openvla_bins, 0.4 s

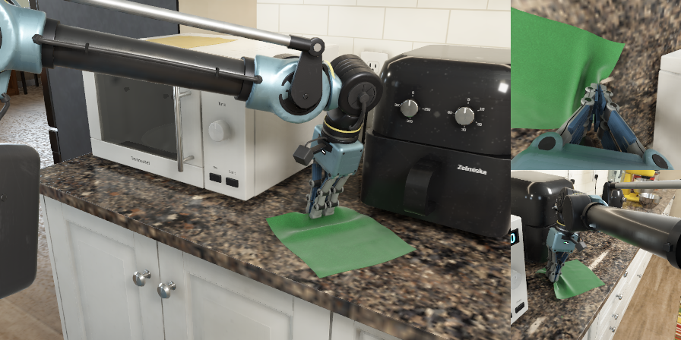R 124 68 930, -12 81 57, -42 -56 71, 2. Camera 434, 0 -93 -36

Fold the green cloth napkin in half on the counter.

131 130 124 140 127 135 2
